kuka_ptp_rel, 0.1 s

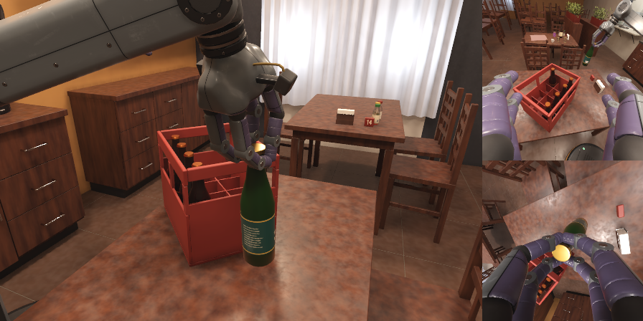R joints 10 68 17 75 -102 93 -48, 598 -626 1200, 35 20 -91, -79 -46 -40, 0, tips 23 -6 175, 22 6 175, -22 7 175, -22 -6 174. L joints -4 49 10 141 -95 58 -103, 471 53 1332, 50 -78 -37, -82 -57 8, 151, tips 22 88 176, 22 -88 176, -22 -88 176, -22 88 176. Torso joints 809. Camera 392 -1065 1388, 35 85 -38, 92 -38 0

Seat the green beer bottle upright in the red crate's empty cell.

R: PTP_REL {A1 0.76, A2 0.15, A3 -0.80, A4 0.72, A5 0.20, A6 0.22, A7 0.88}
